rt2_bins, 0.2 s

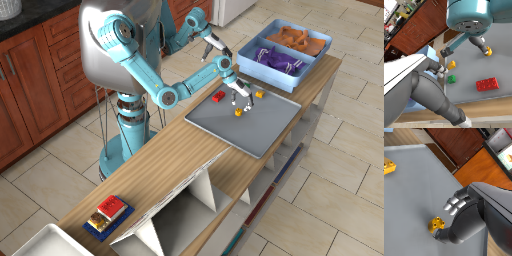R 548 -76 835, 0 0 -100, 95 -31 0, 45, tips 15 17 124, 21 77 125, 4 76 125. L 405 65 950, 0 0 -100, -100 0 0, 96, tips 15 12 123, 21 -106 124, 4 -106 125. Base. Camera 554 -1336 1915, -12 70 -71, 98 20 3

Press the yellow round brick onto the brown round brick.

0 126 125 119 128 128 128 135 128 128 128 128 128 128 128 128 128 128 128 128 128 128 128 0 128 128 128 128 128 128 128 128 128 128 128 128
